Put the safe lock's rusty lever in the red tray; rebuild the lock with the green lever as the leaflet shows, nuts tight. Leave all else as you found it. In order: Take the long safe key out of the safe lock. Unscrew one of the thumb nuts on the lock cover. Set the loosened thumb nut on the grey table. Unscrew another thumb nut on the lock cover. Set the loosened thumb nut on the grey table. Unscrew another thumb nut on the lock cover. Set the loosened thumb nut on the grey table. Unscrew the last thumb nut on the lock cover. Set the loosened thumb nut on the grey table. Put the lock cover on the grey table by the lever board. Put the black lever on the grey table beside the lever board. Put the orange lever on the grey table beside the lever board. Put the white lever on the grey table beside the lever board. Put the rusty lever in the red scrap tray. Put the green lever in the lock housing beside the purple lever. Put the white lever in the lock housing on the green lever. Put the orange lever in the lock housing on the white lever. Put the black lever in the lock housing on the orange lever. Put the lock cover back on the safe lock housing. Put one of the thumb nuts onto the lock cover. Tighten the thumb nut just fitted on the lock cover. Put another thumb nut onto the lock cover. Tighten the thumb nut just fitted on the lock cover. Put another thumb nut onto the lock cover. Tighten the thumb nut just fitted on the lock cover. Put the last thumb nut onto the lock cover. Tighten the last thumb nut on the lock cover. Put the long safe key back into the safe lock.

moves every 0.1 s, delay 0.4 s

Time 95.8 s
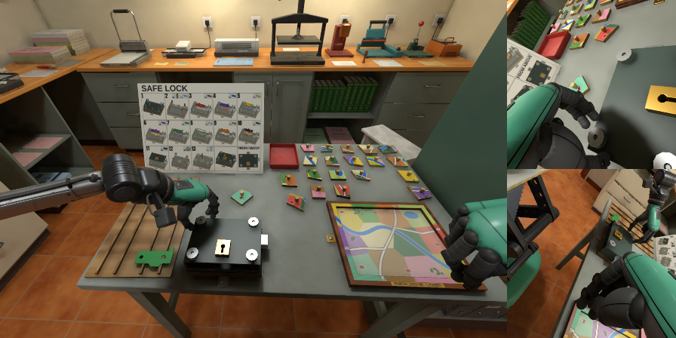C541 R573577281500600500400500508000t515561617i524545623m505542620r490542558l478541553e622567214 L467608328499600499419499442039t515480625i524425626m506426625r490460566l479461560e381547264 E506534

Ri499495498r500500499 L500500501500553500500e526509533
L500500500500554500500e531509535
L500500500499554500500e535507535
Rt503499501i499497499m500501501l501500500 L500500499500554501500e537505533
Rt503499500i499497498m500500501 L500500500500554501500e538502530
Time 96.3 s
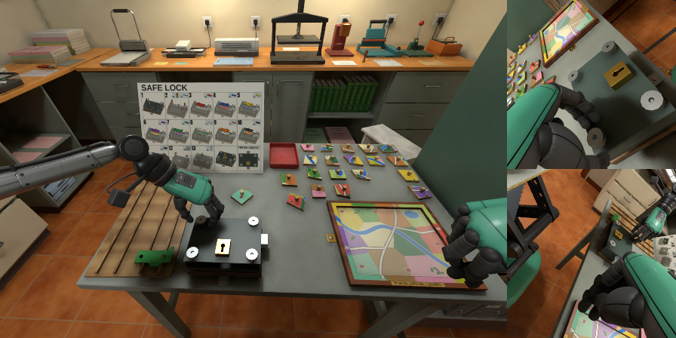C541 R573576281500600500400500508000t514566614i521543622m505540619r490543556l478542551e622567214 L467607328500600501403500524039t515480625i524426626m506426625r490460566l479461560e389549276 E506534

Rt502497502i499498499m501502501 L500500500500554501500e538499526
Rt502496502i500499499m501502501r500500501 L500500500500554501500e535496523
Rt503501500i498496498m500500501 L500500500501554501500t500499500i500502500m500501500e531483521
Rt500495503i500499500m500504503l500499501 L500500500501545502500t500497500e524476517
Rt502499500i497495498m500502502 L499500501501531502500t500493499i500504499m500503499r500500499l500500499e516477510
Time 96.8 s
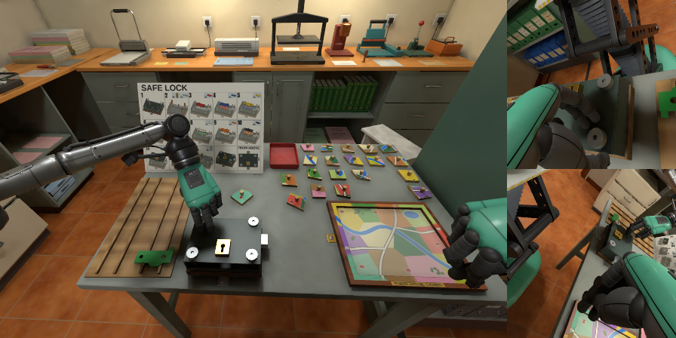C541 R573577281500600500400500508000t514565615i522543623m505540619r490543556l478542551e622567214 L467608328502600500466500594039t515480625i524426626m506426625r490460566l479461560e407552292 E506534

Rt501495502i499498499m501504502 L498500500500517501500t501488498i500506499m500505499r500500497l500500497e509486505
Rt502497502r500500501 L498499500500507501500t499500500i500501500m500502500r500500501l501500500
Rt501500500i499497498m500502501 L499500500t500504501r500500501l500500501
Rt501499501i499498499m500503502 Lt500504501i500499501l500500502
Rt501498501 Lt500501500i500505500m500504500
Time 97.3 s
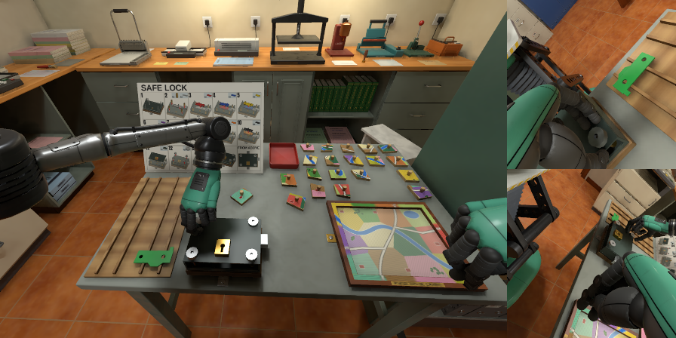C541 R573577281500600500400500508000t515562616i522544623m505540619r490543557l478541552e622567214 L467608328501600500533500594028t515473624i524431625m506430625r490460565l479461558e417543299 E506534

Rt502501499i499497499m500502501
Rt502501500m500502502r500500499 Li500506500m500505500
Li500505500m500504500
Li500506500m500504500
Rt502496502i500499500m501504503 Li500506500m500504500
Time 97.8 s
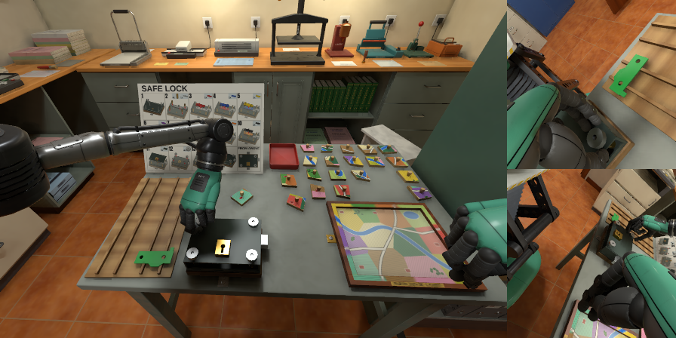C541 R573577281500600500400500508000t515561617i521544623m505540619r490543558l478541552e622567214 L467608328500600500535500594027t515476624i524434626m506433625r490460566l479461560e418543299 E506534

Rt501494503i501500500m501505503r500499501l500500501 Li500501499m500505500
Rt501493503i500501500m501506503r500499502 Lm500505500
Rt500490504i500502500m501506503r500499503l500499502 Lt500498500i500503500m501500500
Rt500493503i500501500m500505502 Lt500493499i499506500m500502499r500500499l500500499
Rt501498501i500498499m500503501 Lt501489498i499508499m500504498r500500497l500500497
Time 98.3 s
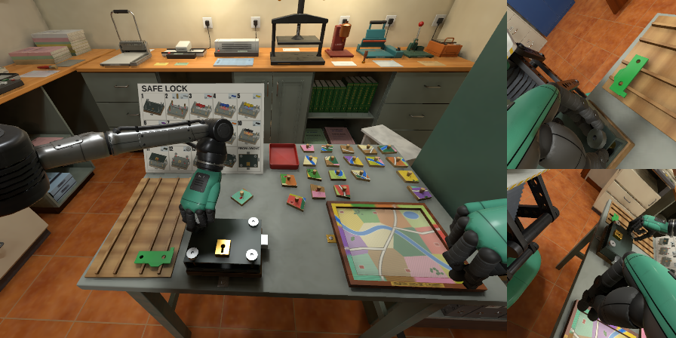C541 R573577281500600500400500508000t515560618i522545624m505541621r490542557l478541552e622567214 L467608328500600500535500594021t515476624i524441626m506439625r490460566l479461560e418543299 E506534

Rt501502499i499497499m500501501r500500499l500501500 Lt501488497i498508497m500506497l501500497
Rt502504498i499497499m500500501r499501498l500501499 Lr500500497
Rt501502499i499498499l500501498 Lt501488497i498509497m500507497r500500497l501499498
Rt501497502i500499500m500503502 L501500500500495500500l500500498
Rt501496502i499500500 L501499501500488500500r500500497l500500498
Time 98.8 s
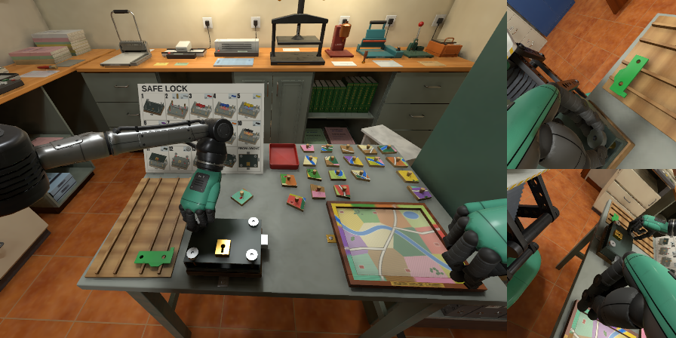C541 R573577281500600500400500508000t515561617i522543622m505541620r490541560l478540554e622567214 L467608328500600500535500594016t515472624i524442626m506440625r490460563l479461557e418543299 E506534

Rt501496502i499500500m501504502l501500501 L501499501500479500500i499509497l500500498
Rt501495502i500500499r500499501 L501499501500470499500r500499497l500499498
Rt501497502i500499500 L500500501500465499500e481502491
Rt501498501i500499500m500504502 L500500501500464500500e479500490
Rt501497502 L501499501500464500500m499508497r500499498l500499498e478500488
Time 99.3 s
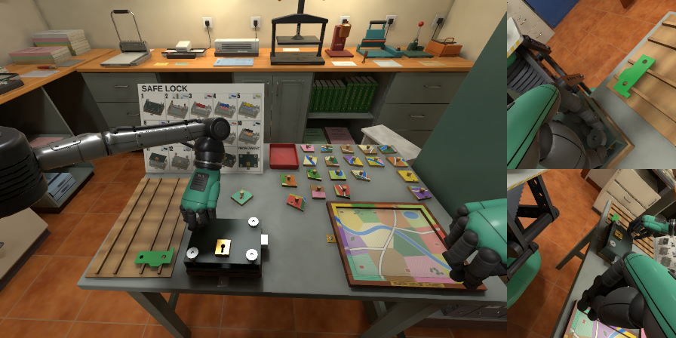C541 R573577281500600500400500508000t515560618i522544623m505540620r489542558l478541552e622567214 L467608328500600500524500597015t515471624i524442626m507440625r490460560l479461554e417543299 E506534

Rt500493503i500500499m501506503l500499500 L500500501500464500500e476501485
Rt501496502i500499499m501504502 L500500501501464499500e475500483
Rt501498501i500499499 L500500501501464499500r500498499
Rt501500500i499498499m500502501 L499500501500464500500
Rr500501499l500501500 L499500501500464500500
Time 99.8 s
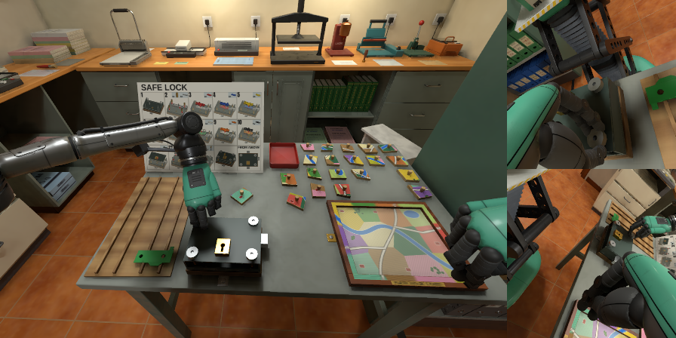C541 R573576281500600500400500508000t515560618i522545623m505541620r489541559l479541554e622567214 L467607328499600500457500590015t515471624i525443626m507439625r490459556l479459551e406544292 E506534

L499500501500464500500
Rt502502499i499497499m500501501l500501499 L499500501501463499500e477494476
Rt502503499r500500499 L499500501501463499500
Rt502502499 L499500501500464500500
Rt501499501i500499500m500502502 L499500501500464500500t503488497l500499500
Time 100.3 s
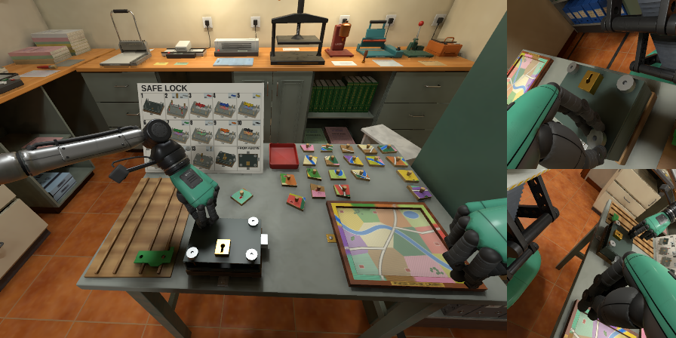C541 R573577281500600500400500508000t515560618i522544622m505541620r489542559l479541553e622567214 L467608328499600500411499546015t514471624i525443626m507439625r490457556l479459551e393544282 E506534

Rt501497501m500503502 L499500501500464500500
Rt501496502i500499500 L498500500501464500500
Rt501494502i500500499m501505502r500500501l500499501 L498500500501464500500
Rt501496502i499499499m501504502 L499500500500464500500
Rt501498501i499498499m500503502 L499500499500464500500
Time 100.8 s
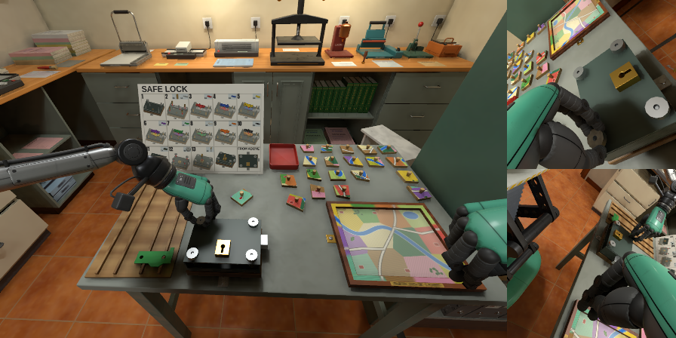C541 R573577281500600500400500508000t515560618i522545623m505540620r490542558l479541553e622567214 L467608328499600500401499488015t515471624i525443626m507440625r490457556l478458551e385542273 E506534

Rt501504498i499496498m500501500 L499501499500464500500
Rt501502499i499497498m500502501r500500499l500501499 L499501499500463500500e501500503
Rm500502501 L499500499500463500500
Rt502503498i499497499m500500501 L499500500501464500500
Rt502505497i499496499m500499500r500501499 L499500499500464500500
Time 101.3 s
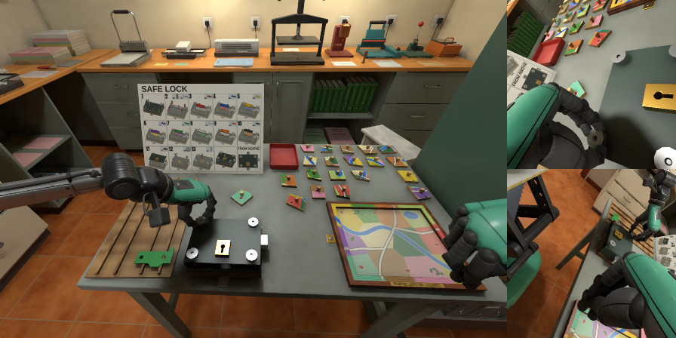C541 R573577281500600500400500508000t515560618i522544623m505540620r490542559l478540553e622567214 L467608328500600499432499426015t515471624i525443626m506439625r490457556l478458551e381541265 E506534

Rt502504498i499496499r500501499l500500499 L499500499500464501500
Rt502500500i499498499m500502501 L500501499500464501500
Rt501498501i499499499m500503502 L500500499500464501500e523506528
Rr500499501l501500501 L500500499499464501500e525505528
Rt502502499i499497499m500501501 L500500499499464501500e527507527
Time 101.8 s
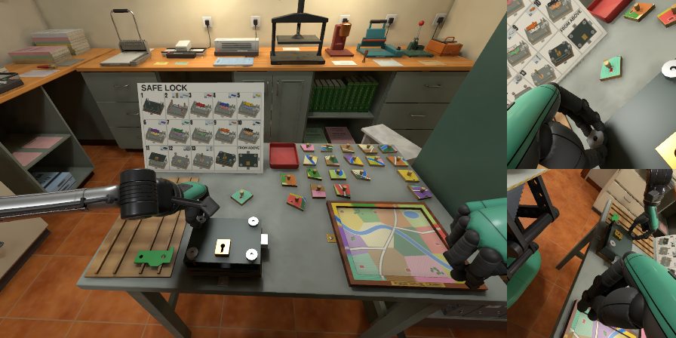C541 R573577281500600500400500508000t515561617i522544623m505540620r490543557l478541552e622567214 L466607328501600500491500400015t516471624i525443626m506440625r490457556l478458551e385543273 E506534

Rt502504498i499496498 L500500499500468501500e524507522
Rt502502499i499497498r500500499 L500499498500475501500
Rt502500500i499498499m500502501 L500498498500485500500
Rt502502499i499498499m500501500 L500498499499494500500
Rt502503499i499497499l500500499
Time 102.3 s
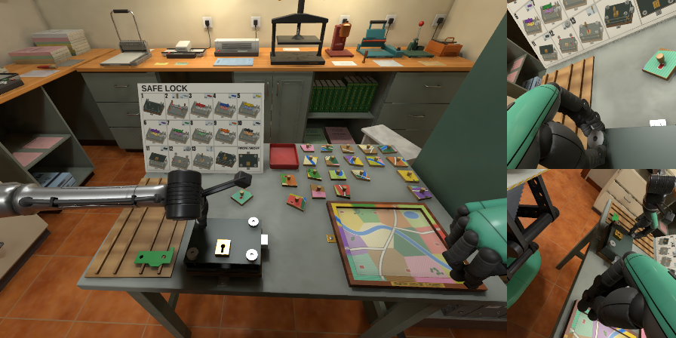C541 R573577281500600500400500508000t515560617i522544623m505540620r490542558l479541553e622567214 L466607328501600500552500415015t515471624i525443626m506440625r490457556l478458551e397547286 E506534

hold
Rr500501500
Rt502500500i500498499m500502502 L500499499500500500500
Rt502499500
Rr500500501l500500501
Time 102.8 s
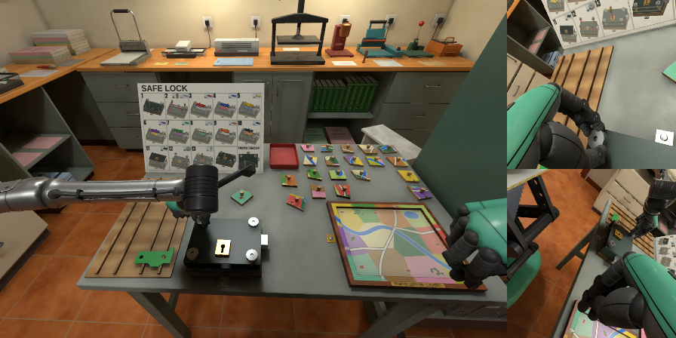C541 R573577281500600500400500508000t515561617i522544623m505541620r490543557l479541552e622567214 L466607328500600500564499423015t516471624i525443626m506440626r490457556l478458551e400548288 E506534

Rt502500500i499498499
Rt502502500i499497499m500501501
Rt502502499m500501500r500500499
Rt502499500i499499499m500502501r500500499
Rt501496502i499500500m501504502r500499500
Rt502501500i499497499m500501501
Rt502503499i499496498
Rt501498501i499498499m500503502
Rt501497501i499499499m501504502
Rt502499500i499499499m500503501
Rt502500500i499497499m500502501
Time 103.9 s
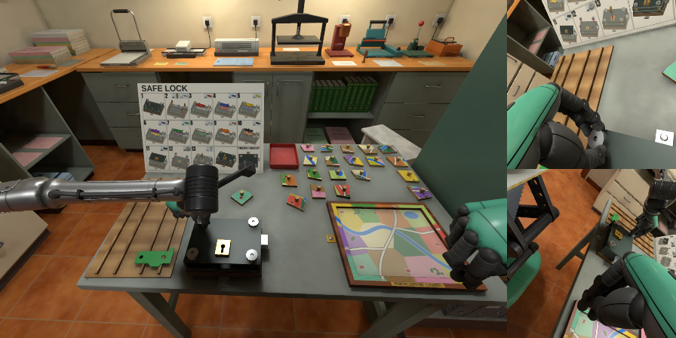C541 R573577281500600500400500508000t515560618i522545624m505540620r490542558l479541553e622567214 L466607328500600500564499423015t516471624i525443626m506440626r490457556l478458551e400548288 E506534

Rt502504498i499496498m500500501
Rt502505498i499495498m500500501r500501499l500500499
Rt502502499i499497498m500502501
Rt502499501i500499500m500503502
Rr500500501l500500501
Rt502501500i499498499m500502501l500500501
Rt501496502i499499499m501504502
hold
Rt502499500i500498499m500502501
hold
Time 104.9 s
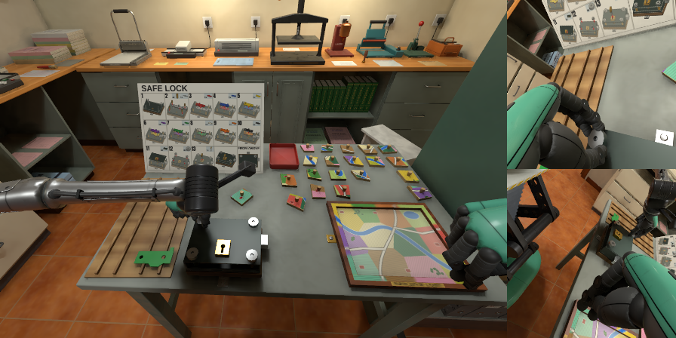C541 R573577281500600500400500508000t515560618i522545623m505541620r490542558l478541553e622567214 L466607328500600500564499423015t516471624i525443626m506440626r490457556l478458551e400548288 E506534

Rt501500500i499498499
Rt502503499i498497499m500501501
Rt502504498i498496498m500500501r500500499 Li497509497
Rt502502499i499497498m500501501l500500499
Rt502499501i500498499m500503502
Rt502501500i500498499m500502501l501500500
Rt502502499
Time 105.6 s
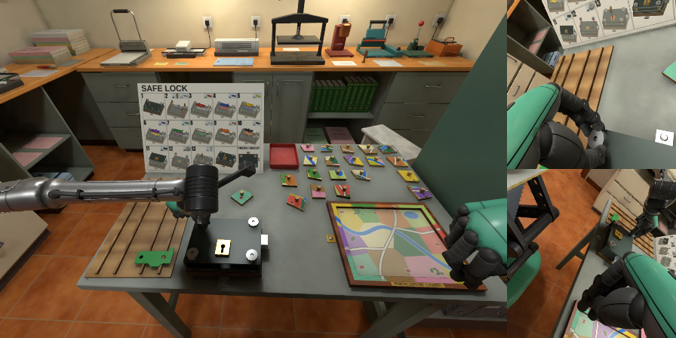C541 R573577281500600500400500508000t515561617i522544623m505540620r490542558l478541553e622567214 L466607328500600500564499423015t516471624i525443626m506440626r490457556l478458551e400548288 E506534

Rt502499500i499498499m500502501 Lt502489497
Rt502499500r500500501 Lt501495499i499504499m500504499
Rt502502499i499497499m500501501 Lt499500500i500499500m500499500
Rt503504498i499496498m501500500r500500499 Lt500501500
Rt502503498m500501500r500500499l500500499 L500499499t500502500i500499500m500498500
Rt501498502i500499500m500503502 L500499499t500502500i500499500
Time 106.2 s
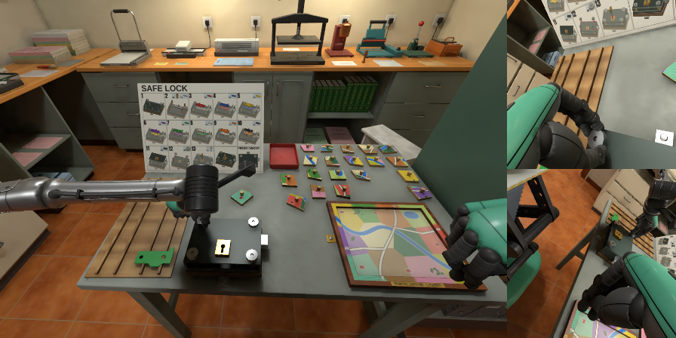C541 R573577281500600500400500508000t515561617i522544622m505540620r490542557l479541552e622567214 L466607328500600500564499423015t516471624i524443626m506440626r490457556l478458551e400548288 E506534

Rt500497502m500504503r500500501l500500501 Lt500503500i499497500m500497500
Rt502501500i499498499m500502502l500500501 Lt500508500i500487498m500491499r500501502l500501501
Rt501494502i500500499m501505502 Lt500507500i500485498m500491499r500502506l501502505
Rr500499501l500499501 Lt500503500i500490499r500502504l500502504
Rt501499500i499498499m500502501 Lt499498500i499499500m500499500r500501507l500502506
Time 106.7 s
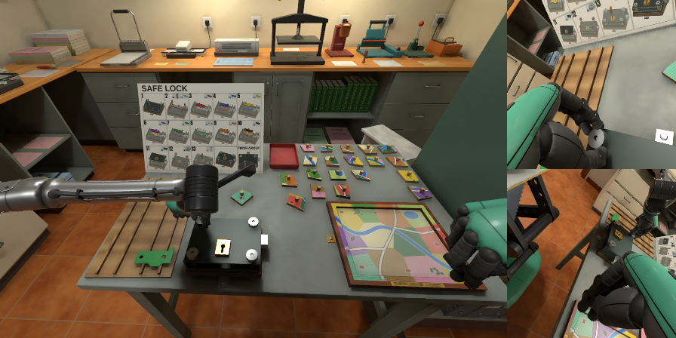C541 R573577281500600500400500508000t515560618i522544623m505540620r490542557l479541552e622567214 L466607327500600499564499423021t516474624i524439627m507437626r490457556l478458551e400548288 E506534

Rt502506497i498495498m500499500r500500499l500500499 L500500500500505500500t500499500i500501500m500499500r500501505
Ri498495498r500501498 L500501500500512500500i500501500r500501504l500501504
Rt502504498i499496498 L500502500500526500500t500501500r500500502
Rt501499501i500498500m500503502 L501501500500541500500
Rt501498501i500499500 L500500499500551500500e465487465
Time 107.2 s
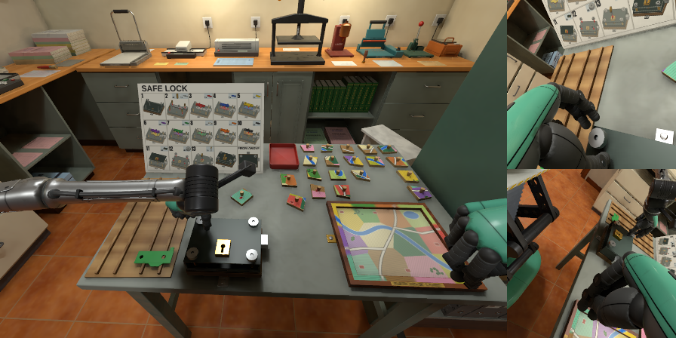C541 R573577281500600500400500508000t515561617i522544622m505540619r490541559l479540553e622567214 L466607327500600499563499422037t515479624i524427625m507428625r490459563l478461557e400548288 E506534

Rt501496502i500499500m500504503r500500501l500500501 L499499499500554499500e466486461
Rt501495503i499499499m501505503 L499498500500552499500e472489463
Rt501497502i499498499m501504502r500499502 L500499500501549499500e481490471
Rt501496502i499499499 L500499500500547498500e488490481
Rt501495502m500505502l501500501 L500500500500543498500e494493491
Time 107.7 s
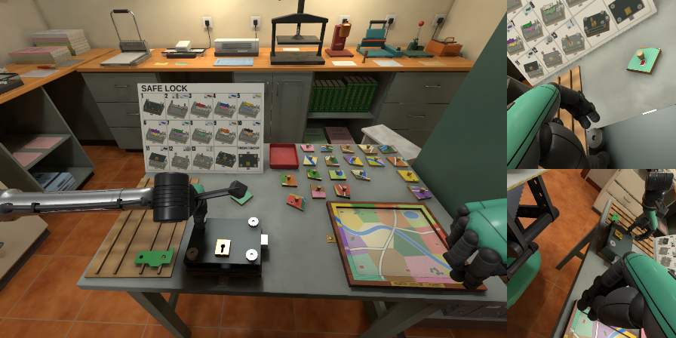C541 R573577281500600500400500508000t515560618i522545624m505540620r490542557l478541552e622567214 L466608328499600499503499400038t515479624i524427625m507427625r490459566l478461560e386543274 E506534

L500499501500541499500
Rt502502499i498495498m500501501 L500499501500540499500
Rt503510494i497492497m500497499r500501499l500500499 L500499501500540499500
Rt502509495i498493497m500498499r500501498l500500498 L500499500500540499500
Rt502505498i499496498m500501501 L501499500500545499500
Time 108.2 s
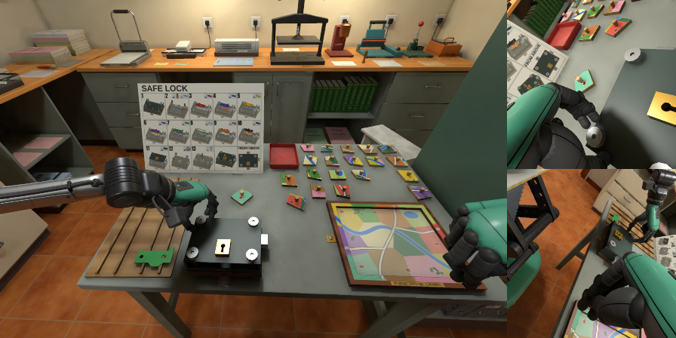C541 R573576281500600500400500508000t515558619i523546623m505541620r490541559l478541553e622567214 L466607328499600499427499431038t515480624i524427625m507427625r490459566l478461560e381538266 E506534

Rt502505498i499495498m500501501 L501499501500550499500
Rt502504498i499496498 L501500501499553499500e527505534
Rt502502498i499497498m500502501 L501500500499554500500e533503536
Rt502501499l500500501 L501499500500554500500e536502534
Rt502506497i498495498m501500500 L500499499500554501500e538502531
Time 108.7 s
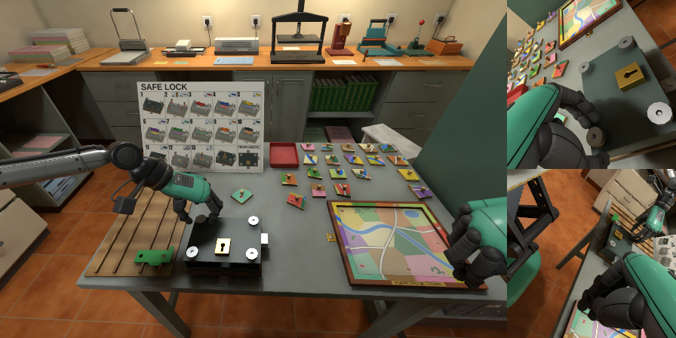C541 R573576281500600500400500508000t515558619i522545623m505541620r490542557l479541552e622567214 L467607328499600501400499502038t515480624i524427625m507427625r490459566l478461560e387541275 E506534

Rt503509495i498494497m500499499l500501500 L500500499500554501500e539500529
Rt502508496i498495498m500499500r500501499l500501499 L500500500500554501500e538495526
Rt502504499i499497499m500502502 L500500500500554501500e535494521
Rt502507497i499495498m500501501 L499499501501552502500t500498500i500501500m500502500e531494516
Rt502502499i500498499m500503502 L499499500501541502500i500501500m500501500e522495510
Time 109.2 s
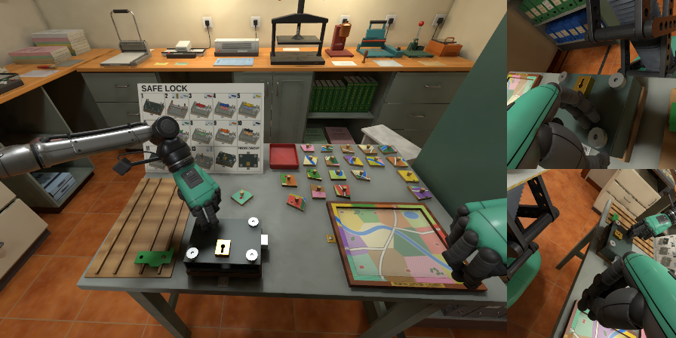C541 R573577281500600500400500508000t515558618i522544623m505540619r490542557l479541553e622567214 L467608328501600501445500584038t515480624i524427625m507427625r490459566l478461560e405543292 E506534

Rt502499500i500499499m500504502r500499501l500499501 L499500500500527502500t500493499i500502500m500503499r500500499l501499498e514497506
Rt502501500i499498499m500503502 L499500500500514501500t499500500i500499500m499500500r499500500l501500500
Rt502506497i499495498m500501501 Lt500496500i500501500m500502500l501500500
Rt503507496m500500501 Lt500502501m500501501r500500501l500500501
Rt502503498i499496498m500502501 Lt500498500m500501500
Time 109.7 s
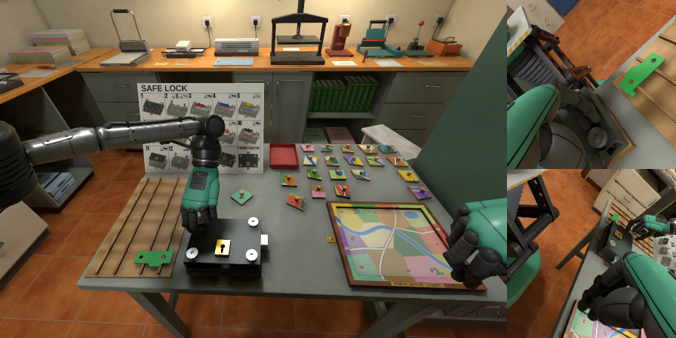C541 R573577281500600500400500508000t515558619i522545623m505540620r490543556l478542552e622567214 L467608328501600500527500596035t515478624i524428625m507428625r490459566l478461560e418540299 E506534

Rt501501500i499498499 Lt500499500m500501500
Rt502502499i499497499 Lt500495500i500504500m500505500
Rt502505497i498496498m500501500
Rt502503498i499496498m500501501 Lt500496500i500504500m500505500
Rt502504498i498496498 Lt500501500i500504500m500505500
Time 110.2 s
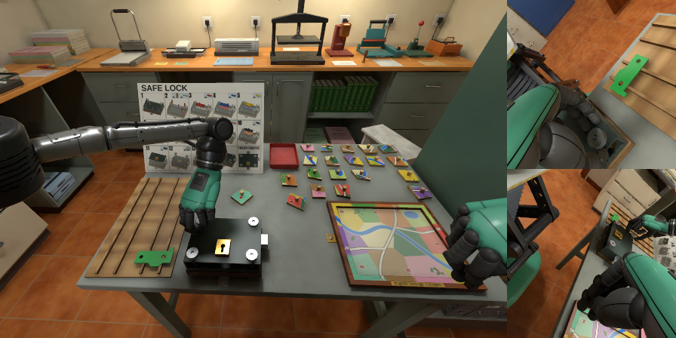C541 R573577281500600500400500508000t515558618i522545623m505541620r490542557l478541552e622567214 L467607328501600500535500594030t515475624i524429625m506430625r490459566l479461560e418540299 E506534

Rt502508496i498495497m500499500l500501499 Li500504500m500505500
Rt502506497i498496498m500500501r499501499 Li500504500m500505500
Ri499495498 Li500504501m500500499
Rt503506497m500501500 L500500500500493500500i500504500m500499499
Rt502503499i500496499m500502501 L500500500500485500500i500505500
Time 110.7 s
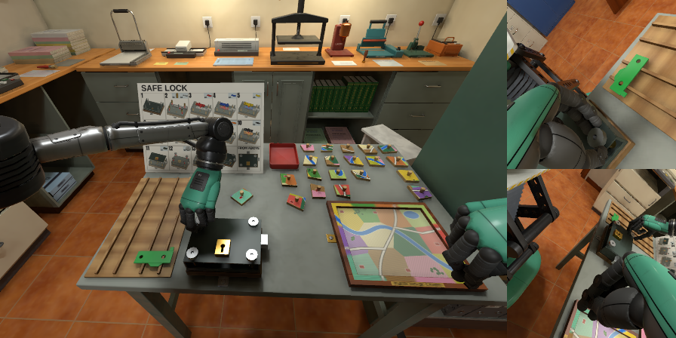C541 R573577281500600500400500508000t515559618i521544623m505540620r490542557l478541552e622567214 L467607328500600500535500594022t515473625i524435625m506438626r490459566l479461560e418540299 E506534

Rt502502499i499497498 L500500500500475500500t500496499i500502499m500502500
Rt502501500i499497499m500503502r500499501l501499501 L501499501500467500500t501491498i499504499m500504499r500500498l500500498e484502493
Rt502500500i499498499 L500499501500463500500r500500497e480501490
Rt502502499i499497498m500502501 L501500501500462500500t501492498i499504498m500506498l501500497e477501488
Rt502500500i499497498m501503502 L501500500500462499500t501492498i499505498r500500497e475500485
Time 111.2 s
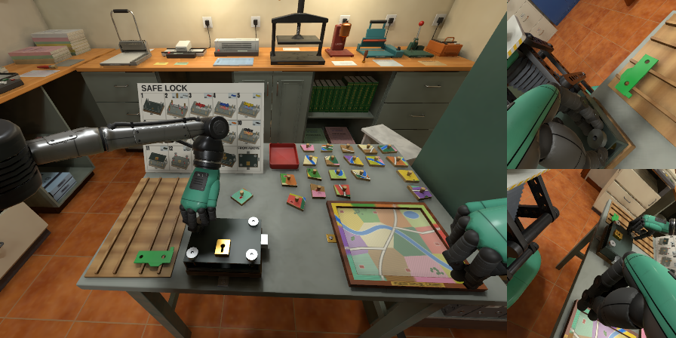C541 R573577281500600500400500508000t515559618i523545624m505540620r489543557l478542552e622567214 L467607327500600500515500599020t515473624i524440626m506437625r490459566l479461560e416541298 E506534

Rt502503498i499496498m500502501 L500500500500462499500t500491498i499506498m499507498r500500497l501499497
Rt502505497i499496498m500500501 L500499500501462500500t500489497i499506498m499507497r500500497
Rt501504498m500501501 L500500500500462500500t500491498r500500497l500500498
Rt502505497m500500501 L500500501500462499500t500492498i499505499m500506498r500500497l500500498e473497477
Rt502504498m500501500r500501499 L500499501500462499500i499504499m500505498l500500498
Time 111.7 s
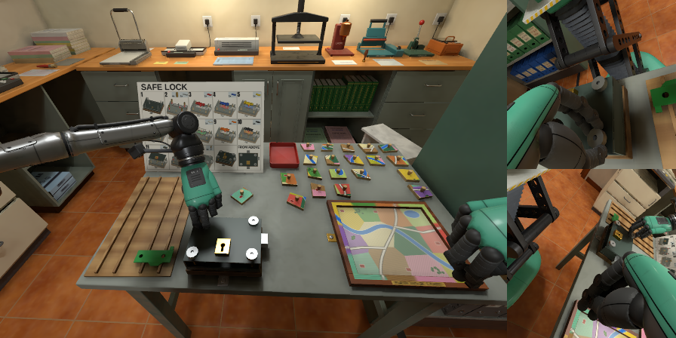C541 R573576281500600500400500508000t515559618i522544623m505541620r490542558l479541552e622567214 L467607328500600500448500586017t515471624i524440625m507438625r490459562l479461556e404541292 E506534

Ri499497499 L499499500500462500500t501490498i499505499m500506498r500499497l500499498
L499500500500462500500t501489497i498506498m500507497
Rt502506497i498496498m500499500l500501499 L500500501500462500500t501491497i498505498m500506497l500499499
Rt502504498i498496498m500500501 L500500501501462500500t501489497i498506498m499507497r499499499e484493478
L499500501501462500500i499506498l500499499
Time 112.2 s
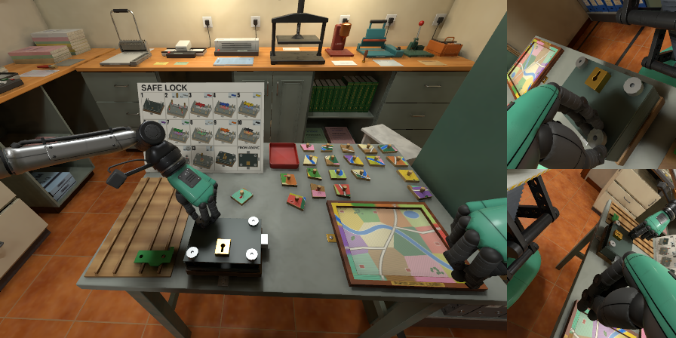C541 R573576281500600500400500508000t515559618i522544623m505541620r490543557l479541552e622567214 L467607328500600500405500532017t515471624i524440625m506438625r490459558l479460552e391540280 E506534

Rt502503499i499497499m500501501 L499500500500462500500t500490498r499499499
Rt502502499m500502501 L499500500500462500500t500489497r500499499
Rt502501500i499497499r500500501l500499501 L499500500500462500500
Rt501499500i499498499m501503501r500499501 L499500500500462500500
Rt502500500 L499500500500461500500
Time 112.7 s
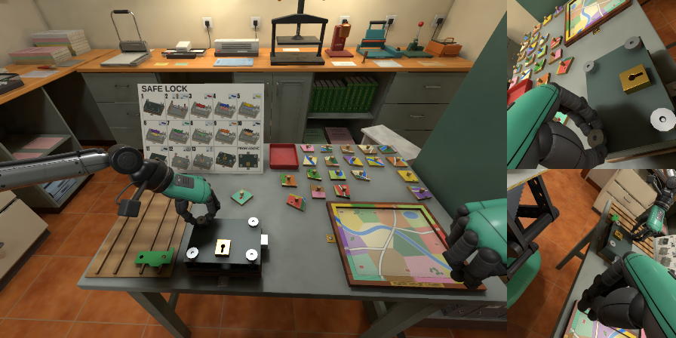C541 R573577281500600500400500508000t515559618i522544623m505540620r490543557l478542552e622567214 L467608328500600500407499464016t515471624i524440625m506438625r490458556l478458551e382538269 E506534

L499500500500461500500
Rt502503499i499497499m500502502 L499500500500461500500e509502515
L500500500500461501500e513501522
Rt501501499m500503502 L499500500500461501500e517503526
Rt502499500i500498499m500504502 L499500500500462501500e521504528
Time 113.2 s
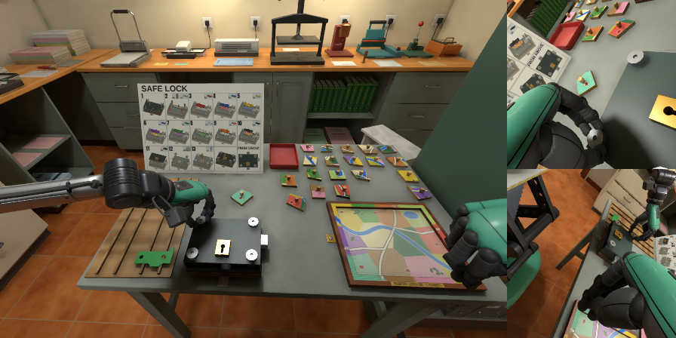C541 R573577281500600500400500508000t515558618i522544623m505540619r490542558l478541552e622567214 L467608328500600499445500416016t515470624i524440625m506438625r490457556l478458551e381539266 E506534

Rt502500500r500500501 L499500500500462501500e525505529
Rt502504498i499496498m500502501 L500500500499461500500e527505529
Rt502506498i498495498m500500501r500501500 L500500500499462500500e528506527
Rt502505498i499496498m500501501r500501499 L500499499500469501500e524507522
Rt502502499i499497498m500502501 L500498499500477501500e518504515
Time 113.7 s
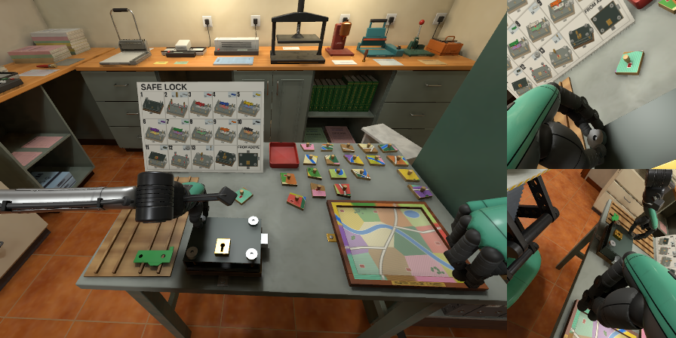C541 R573577281500600500400500508000t515558618i522545623m505540619r490542558l478541552e622567214 L466607328500600500519500402016t515470624i524440625m506438625r490457556l478458551e390541279 E506534

Rt502497501i500499499m501504502 L500498499500487501500t501493499i499504499m501506498
Rt502501499i499498499m500502501r500499500
Rt502505497i499496498m500500501 Lt501492498
Rt502506497 Lt501490497i499506498m499507497
Ri498495498m500499500r500501499l500501499 Lt501489497m499508497
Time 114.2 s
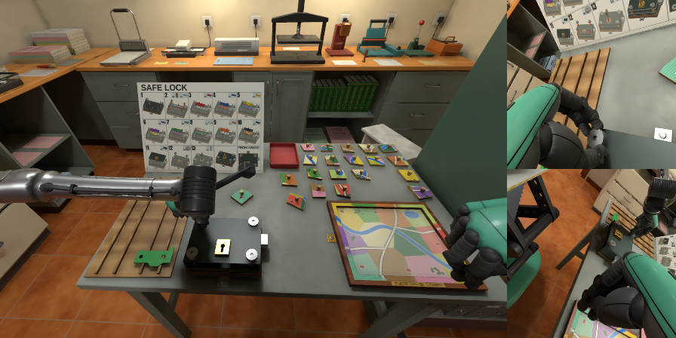C541 R573577281500600499400500508000t515559618i522544623m505541620r490543558l478541552e622567214 L467607327500600500563500423017t514471624i524440625m506438625r490457556l478458551e401543289 E506534

Rt502503498i499497499m500501500 Lm499508496
Rt501501500i499498499m500502501 Li498506498
Rl501500500
Rt502503499i499496499m500501501
Rt502502499i499497499
Rt502499501i499498499m501503502r500499500
Rt501491504i500501500m501507504r500499502l500499502
Rr500499503l500499503
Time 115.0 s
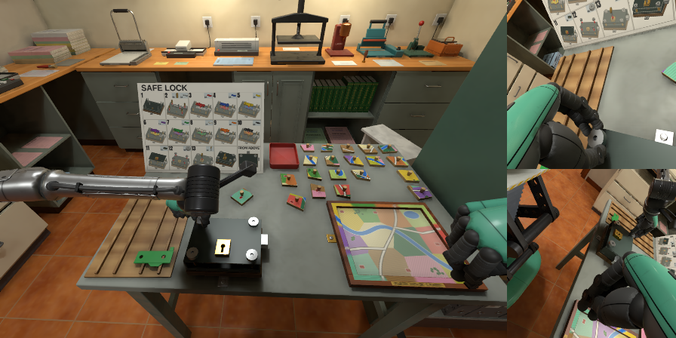C541 R573577281500600500400500508000t515560618i522545623m505540620r490543557l479542552e622567214 L467607327500600500564500423016t515470624i524440625m506438625r490457556l478458551e401543289 E506534

Rt501490504i500502501m501508505r500499504l500499503
Rr500499503l500499503 Lt501490497m500507497
Rt501493503i500501500m501508504r500499503 Lt500496499i499503499m500503499
Rt501495502i500500499m501507503r500500501 Lt500501500i500499500m500499500
Lt500501500
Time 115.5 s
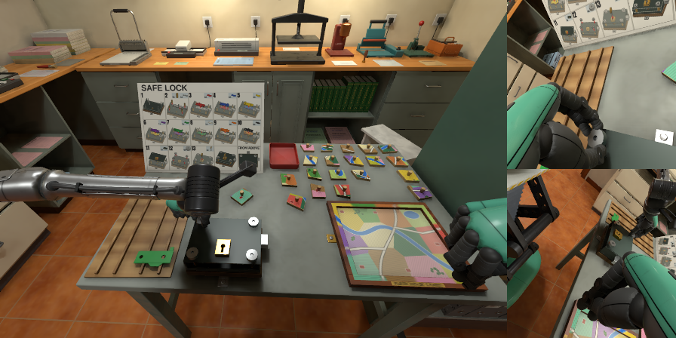C541 R573577281500600500400500508000t515557619i523546624m505540620r490542560l479540554e622567214 L467607327500600500564500423016t515470624i524440625m506438625r490457556l478458551e401543289 E506534

Rt501496502i500499499m501506504r500500499l500500499 Lt500502500i500498500m500499500
Rt501497502m501505504r500500499 Lt500502500i500498500m500498500
Rt501496502m501506504r500500498 Lt500504500i500497500m500496500
Rt500490504i500503501m501509505r500500499 Lt500507500i500490499m500492499r500500503l500502504
Rt500487505i500504501m501510505r500500502l501500502 Lt501505500i500491500m500493500r500501503l500501503
Rt500490504i500502501m501509505r500499503 Li500494500r500502507l501502506
Rt501496502i500499499m501506504r500500502 Li500499500r500501504l501501504
